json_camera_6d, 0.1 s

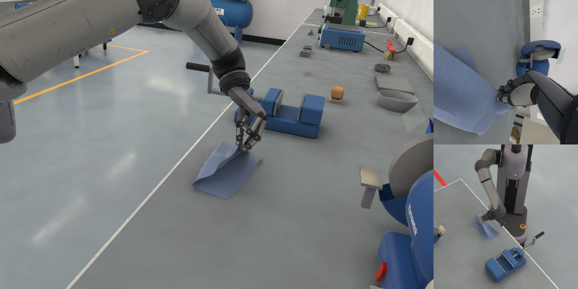R 52 2 731, -31 95 -3, 89 28 -36, 0, tips 13 34 106, 21 41 105, 5 44 108, -8 36 47. Camera 1197, 8 -89 -45
{"arm": {"position": [0.052, 0.002, 0.731], "rotation": [0.329, 0.137, 0.934, 0.891, 0.283, -0.355], "gripper": 0.000, "thumb": [0.013, 0.034, 0.106], "index": [0.021, 0.041, 0.105], "middle": [0.005, 0.044, 0.108], "ring": [-0.008, 0.036, 0.047]}}

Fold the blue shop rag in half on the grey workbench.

{"arm": {"position": [0.061, 0.014, 0.713], "rotation": [0.417, 0.154, 0.896, 0.822, 0.357, -0.444], "gripper": 0.000, "thumb": [0.014, 0.049, 0.100], "index": [0.018, 0.033, 0.102], "middle": [0.005, 0.033, 0.102], "ring": [-0.008, 0.036, 0.047]}}
